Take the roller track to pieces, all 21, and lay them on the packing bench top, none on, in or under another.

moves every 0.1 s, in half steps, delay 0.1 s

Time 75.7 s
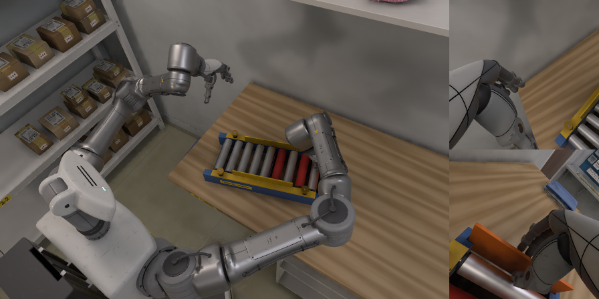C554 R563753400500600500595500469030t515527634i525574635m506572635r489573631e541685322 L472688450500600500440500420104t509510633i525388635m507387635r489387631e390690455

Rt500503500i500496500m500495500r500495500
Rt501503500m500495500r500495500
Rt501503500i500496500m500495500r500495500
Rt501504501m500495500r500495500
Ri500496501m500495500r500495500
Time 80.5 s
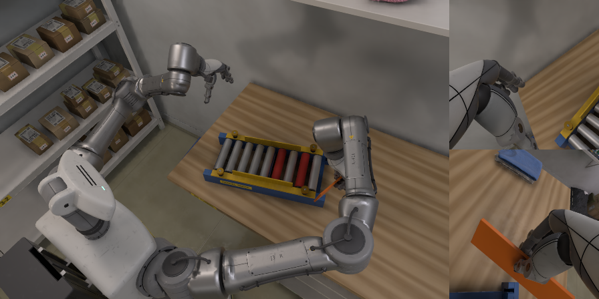C554 R568735378487598516570520431000t517541634i523558635m505556635r488554631e544676302 L472688450500600500440500420104t509510633i525388635m507387635r489387631e389690455

R476508461518530501500t502539479
R472512463520530499500t502539479
R471514464520530499500t502539479
R471512464520530499500t502539479r500497499
R468512467520530499500t501539479
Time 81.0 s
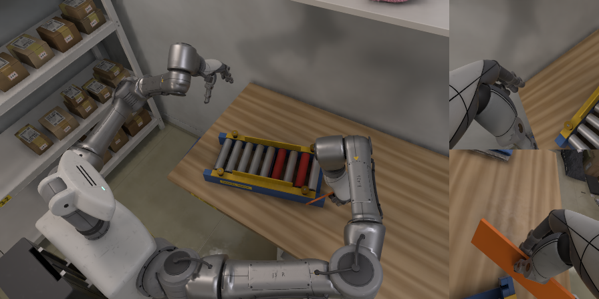C554 R563738368494593535548534419000t517541634i523558635m505556635r489554631e544677287 L472688450500600500440500420104t509510633i525388635m507387635r489387631e389690455

R468512467520530499500t501539479
R469512465520530499500t501539479r500496498
R469512463521530498500t501539479
R468514464521530498500t501539479
R468514464520530499500t501539479
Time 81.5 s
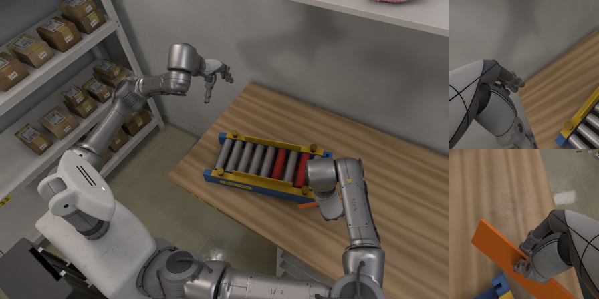C554 R556742360509585552525549416000t517541634i523558635m505556635r489554631e542677272 L472688450500600500440500420104t509510633i525388635m507387635r489387631e389690455

R469514465520530499500t501538479
R469514468520530499500t500538479
R468514470521530498500t500538479
R468516470521530498500t500538479
R469514468520528499500t500538479
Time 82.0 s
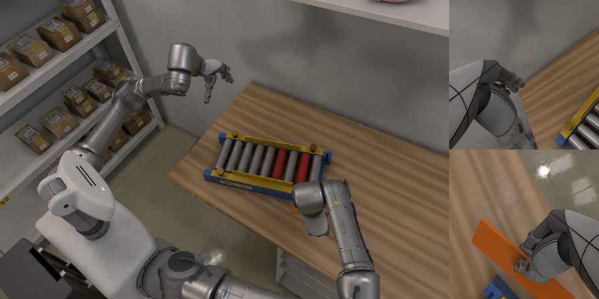C554 R548746351529572563501566425000t517542634i523558635m505556635r489553631e537674258 L472688450500600500440500420104t509510633i525388635m507387635r489387631e389690455

R469514468520528499500t500538479r500497499
R471514470520530499500t500538479
R471516473520528499500t499538479
R474518475517524500500t499538480r500496498
R478520479513518498500t499538480
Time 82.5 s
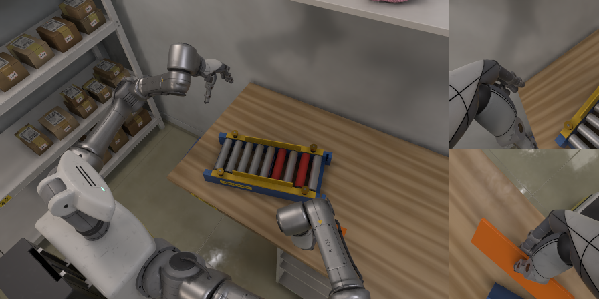C554 R542750344547559565484579440000t517542634i523558635m505556635r489554631e533672251 L472688450500600500440500420104t509510633i525388635m507387635r489387631e389690455

R485522483508512500500t499538480
R488528489t499538480
R491528492500502500500t499538480
R493528496t498538480
R493528496t498538480
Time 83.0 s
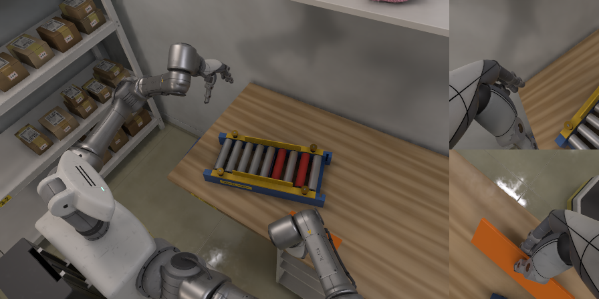C554 R539757341553555564480582446000t517542634i523558635m505556635r488553631e533673250 L472688450500600500440500420104t509510633i525388635m507387635r489387631e389690455

R493530496t498538480
R494528495t498538480
R494522495t498538480
R496514496t498538480
R497508497t497538480
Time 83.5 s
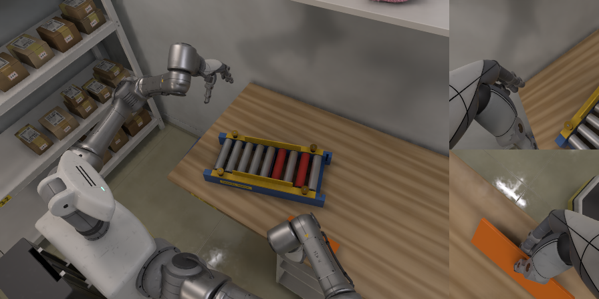C554 R539765340553555564480582446000t517542634i523558635m505556635r488553631e534677252 L472688450500600500440500420104t509510633i525388635m507387635r489387631e389690455

Rt497538480
R497498500t497538480r500497499
Rt497538480
Rt497538480
Rt496516493i500499500m500499500r500500499
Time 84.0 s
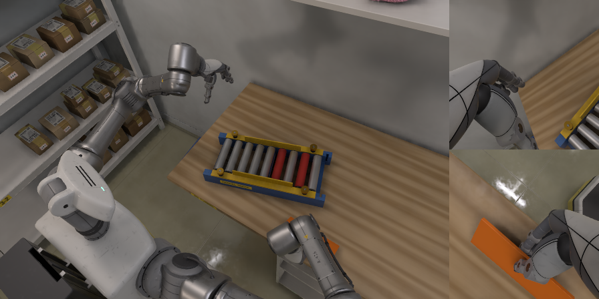C554 R538766339553556564480582446000t517542634i523558635m505556635r488554631e535678252 L472688450500600500440500420104t509510633i525388635m507387635r489387631e389690455

Rt497480500i500499500r500500499
Rt497479501i500499500m500499500r500499500
Rt496476500i500498499
Rt497483499
Rt499494500
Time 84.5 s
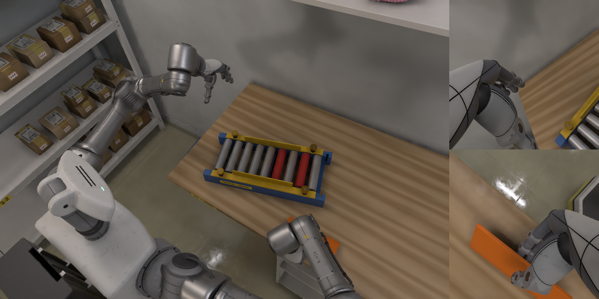C554 R538766339553556564480582446022t513519634i523558635m505556636r488554631e535678252 L472688450500600500440500420104t509510633i525388635m507387635r489387631e389690455

Rt500501500
hold
Rt500503500
hold
hold
R484500482
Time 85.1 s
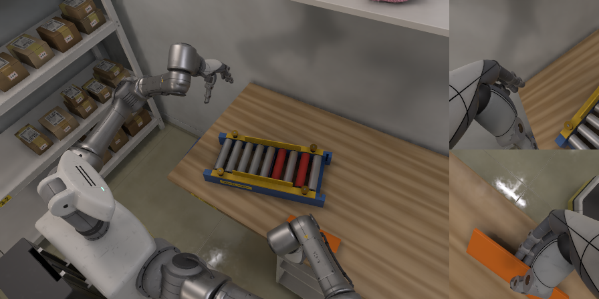C554 R538766339553556564480582446023t513518634i523558635m505556636r488553631e535678252 L472688450500600500440500420104t509510633i525388635m507387635r489387631e389690455

R472500465
R468498458
R469496463
R481498479t500499500
R493498493
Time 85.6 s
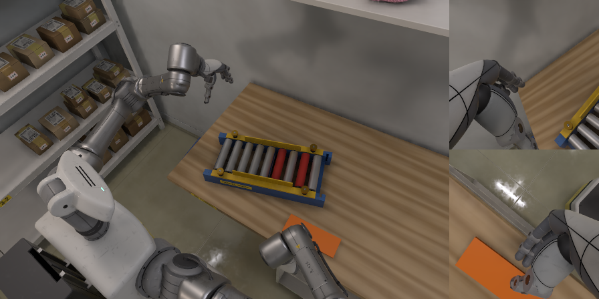C554 R532766331553555564481582446023t513518634i523558635m505556636r488553631e532674248 L472688449500600500440500420104t509510633i525388635m507387635r489387631e389690455

Rt500498500
hold
hold
R499490501497500503500
R502480507493500504500
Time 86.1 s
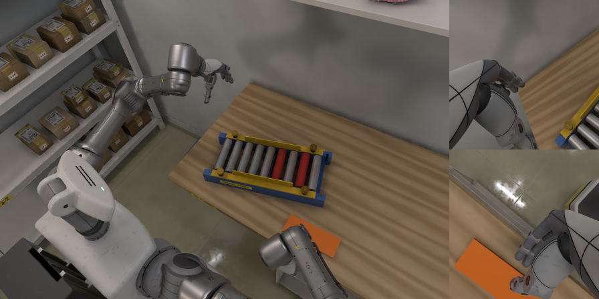C554 R532766331553556564480581445025t513516634i523558635m505556636r488553631e531674247 L472688450500600500440500420104t509510633i525388635m507387635r489387631e389690455

R505464515486500509500
R506450525481500515500
R508442532478502518500
R510442537478506520500
R508452538482512522500
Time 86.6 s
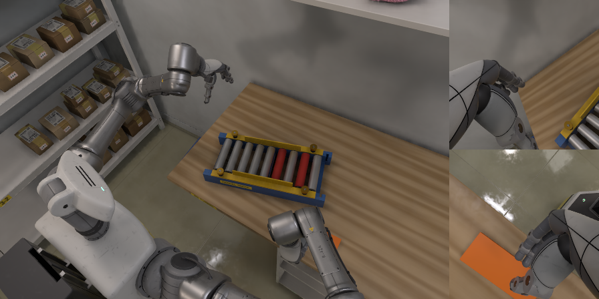C554 R534754337544573552468567433025t513516634i523558635m505556636r488553631e534674253 L472688450500600500440500420104t509510633i525388635m507387635r489387631e389690455

R507462537488520519500e526516554
R504474537492526517500
R502482535496530516500
R504488534499534516500
R504488534499534516500
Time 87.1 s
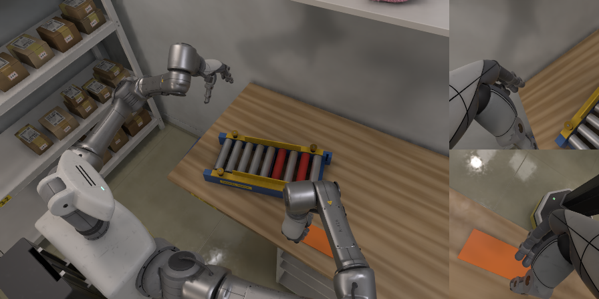C554 R536748346541584537442555440025t513516634i523558635m505556636r488553631e540678265 L472688450500600500440500420104t509510633i525388635m507387635r489387631e389690455

R502486535499534516500
R501486537499534516500
R501488534499534516500
R501490534499534516500
R504490534499532516500
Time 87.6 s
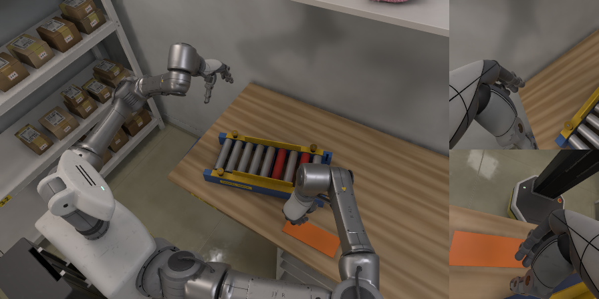C554 R537746355537590523419543461025t513516634i523558635m505556636r488553631e543683274 L472688450500600500440500420104t509510633i525388635m507387635r489387631e389690455

R504490534499532516500
R504488534499534516500
R504488534500534514500
R504488534500532514500e504504525
R501488534500532517500
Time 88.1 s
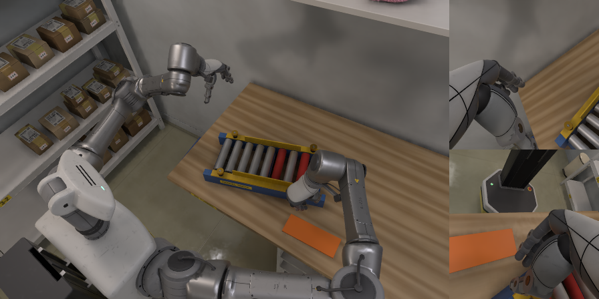C554 R538744363529595512406531485025t513516634i523558635m505556636r488553631e544685280 L472688450500600500440500420104t509510633i525388635m507387635r489387631e389690455

R502486532500534517500
R504488531499534516500
R504490531499532516500
R505490532499534516500
R502490532499534516500
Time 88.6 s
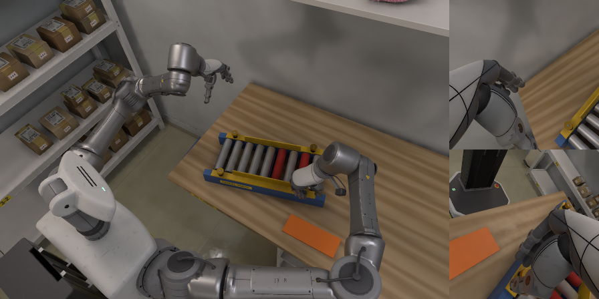C554 R540741372515599503403514518025t513516634i523558635m505556636r488553631e545688286 L472688450500600500440500420104t509510633i525388635m507387635r489387631e390690455

R502488532499532516500
R504490531500532514500
R504494528500530514500
R502500521500524511500
R502504516502518507500
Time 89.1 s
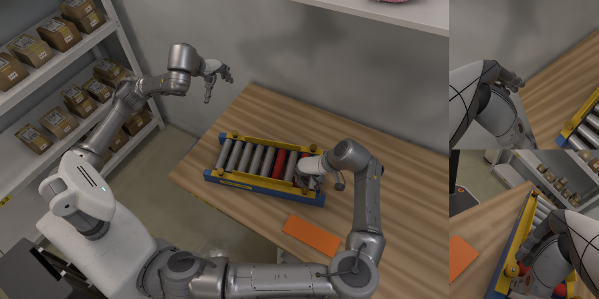C554 R541740380502600500410502544025t513516634i523558635m505556636r488553631e545691290 L472688450500600500440500420104t509510633i525388635m507387635r489387631e390690455

R499506510500510503500
R497504503
hold
hold
R497498500
hold
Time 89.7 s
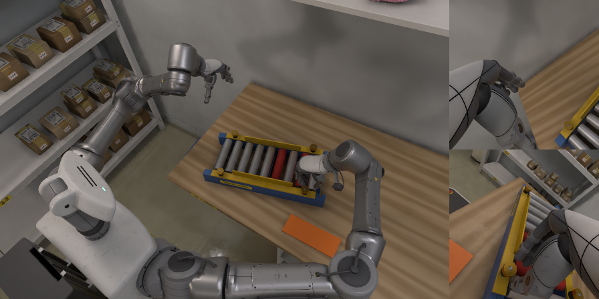C554 R541741381500600500412500548025t513516634i523558635m505556636r488553631e546692290 L472688450500600500440500420104t509510633i525388635m507387635r489387631e390690455

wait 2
Rt500499500i500503501m500501499
Rt499494501i501516504m500509502r500497497
Rt498486501i502531504m500528504r501486481
Rt497483500i502544499m501540502r501484459
Rt497483499i501531498m501544497r501494452
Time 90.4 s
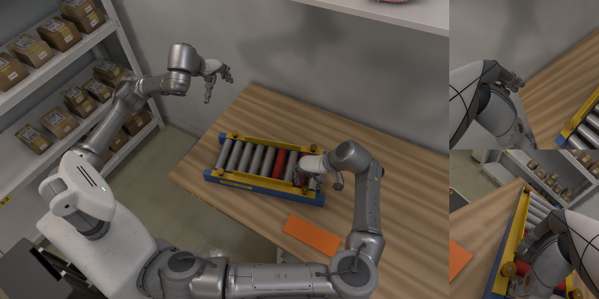C554 R541741381500600500412500548058t511506635i524583639m506576639r489541617e546692290 L472688450500600500440500420104t509510633i525388635m507387635r489387631e390690455

Ri501520496r500505465
Rt499493499i500508498
Rr500503495
hold
Rt500503501i500498500m500497500
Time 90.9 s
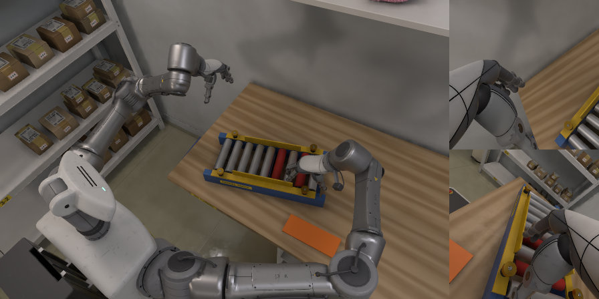C554 R541741381500600500412500548104t509490633i525612635m506612635r489543572e546692290 L472688450500600500440500420104t509510633i525388635m507387635r489387631e390690455

R496500499t501506501i500494500m500493500
R497504497t501509500i500491500m500490500
R499508499t502510500i500491500m500490500
R499508501t502509500i500491500m500490500
R496508502t502509500i501490500m500490500
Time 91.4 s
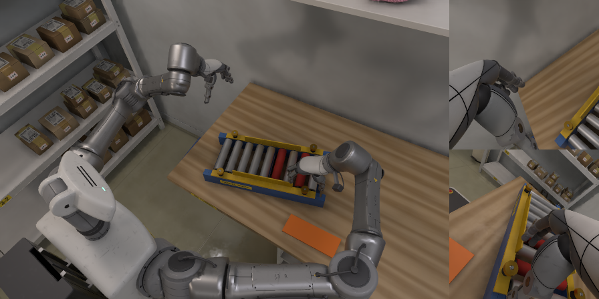C554 R541743381500600500412500548082t511502634i525600635m506600635r489543572e546692290 L472688450500600500440500420104t509510633i525388635m507387635r489387631e390690455

R497508500t502510500i501490500m500489500
R497508500t502510500i500490500m500489500
R497508500t502510500i500490500m500489500
R497508500t501509500i500495500m501495500
R497510497t500503500i500495500m501497500
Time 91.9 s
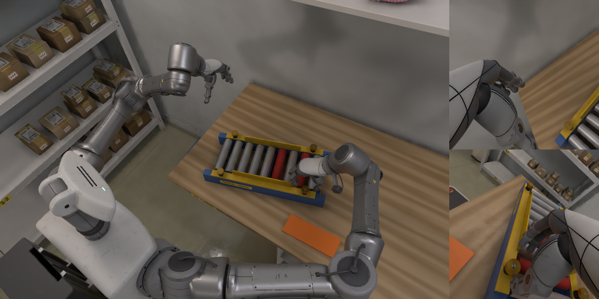C554 R541745381500600500412500548050t513517634i526584635m506582635r489543572e546693290 L472688450500600500440500420104t509510633i525388635m507387635r489387631e390690455

R497512497t500503500
R499514499t500508499i499495499m500494499r500501499
R497514500t500501500i500499500m500499500
R497514500t500499500i500501500
R497514500r500500501
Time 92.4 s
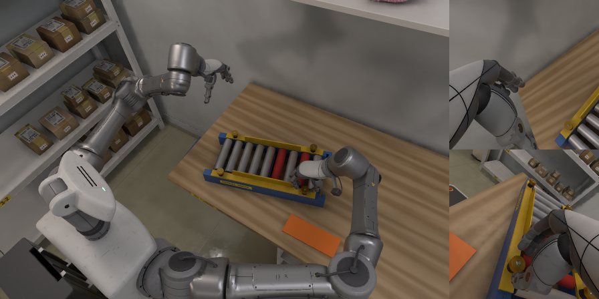C554 R541750381500600499412500548041t514522634i525580635m507579635r489544571e546696290 L472688450500600500440500420104t509510633i525388635m507387635r489387631e390690455

R497512500
R496508499
Rm500501500
R496502499500500500500
Rm500503500
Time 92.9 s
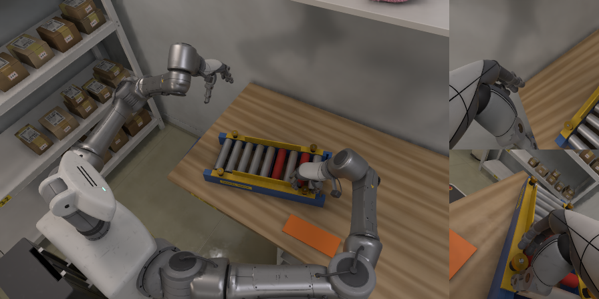C554 R541752381500600500412500548042t514522634i525580635m507578635r489544572e546696290 L472688450500600500440500420104t509510633i525388635m507387635r489387631e390690455

Rm500503501
Rm500504501
Rt500503500i500497500m500498500
Rt501504500i500495500m501496500
Rt501504500m501496500
R496498499t501504500i500496500m500496500
Ri500496500m500495500
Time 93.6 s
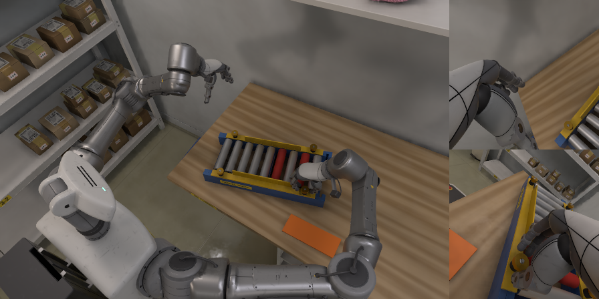C554 R541752381500600500412500548035t514525634i525576635m507575635r489544572e545697290 L472688450500600500440500420104t509510633i525388635m507387635r489387631e389690455

Rt500503500i500496500
Rt500503500i500496500m500496500
Rt501503500i500496500m500495500
Rt500499500i500496500
Ri500495500m500498500
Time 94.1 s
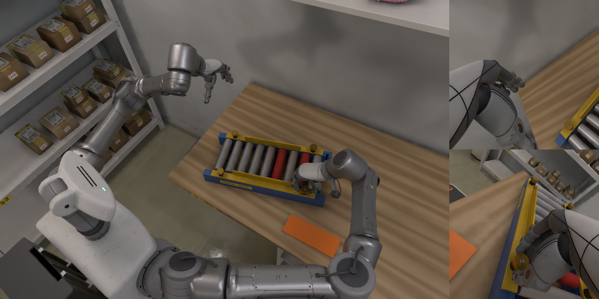C554 R541752381500600500412500548024t515529634i525570635m507569635r489544572e545697290 L472688450500600500440500420104t509510633i525388635m507387635r489387631e390690455

Ri500495500m500501500
Rt500502500i500499500m500499500
Rt501515497i499494498m499493497r500500498
Rt502525493i498489496m499488495r500500497
Rt502521494i498490496m500490496r500500497
R497498500500494500500t502523492i498488495m500489495r500500497
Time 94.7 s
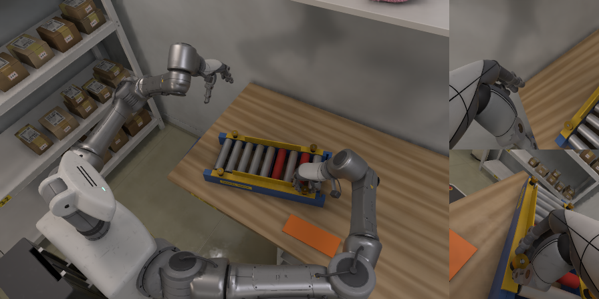C554 R541752381500600500412500548019t515531634i526566635m506566635r489544569e545697290 L472688450500600500440500420104t509510633i525388635m507387635r489387631e390690455

R499498499500482500500t502523492r500500497
R499498499500466500500t502524492m499488495r500500497
R497496500500452500500t502524492i498487496r500500497
R497496500499444499500t501524492r500501497
R499498499499442499500t502525491i497486495m500487494r500501497
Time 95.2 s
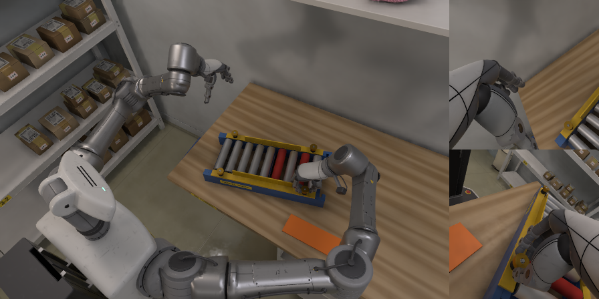C554 R541752381500600500404499527019t515531634i526566635m506566635r489544565e546698296 L472688450500600500440500420104t509510633i525388635m507387635r489387631e390690455

R499498499499440499500t502529489i497485494m500486493r500501497
R499498499500440500500t502531487i497483493m499484492
R499498499499440499500t502531487r500501498
R499496499499440499500t502531488m499484493
R497496500499442499500t502530488r500501499e489472555
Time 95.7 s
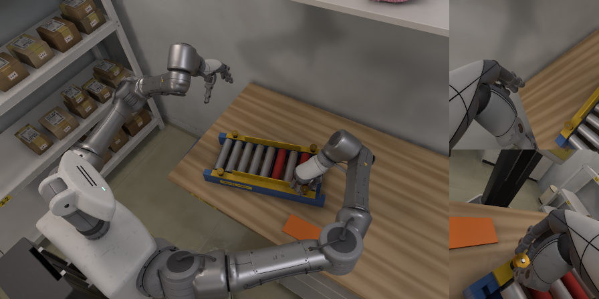C554 R541752381499600500405499468018t516532633i527566635m505566635r489546560e544698313 L472688450500600500440500420104t509510633i525388635m507387635r489387631e390690455

R496496499500442497500t502530488
R496496499500440497500t502531488
R499496499499440499500t502531488e484432549 Le499504501
R497496500499442499500t502531488e482412549
R499496499501442499500t502531488e480428542
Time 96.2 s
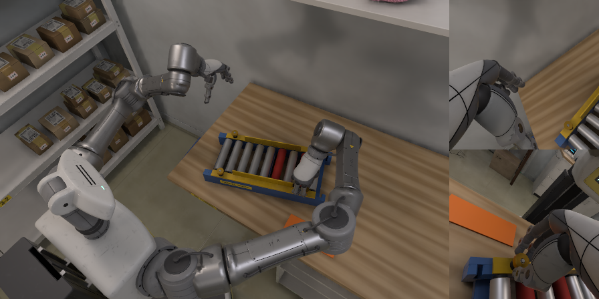C554 R541752381499600500432500427018t516532634i527566635m505565635r489546560e542688321 L472688449500600500440500420104t509510633i525388635m507387635r489387631e389689455

R499496499500448500500t502531488e483456533
R499496499500458500500t501531488e485468527
R499498499500474500500t501531488
Rt501531488
Rt501531488
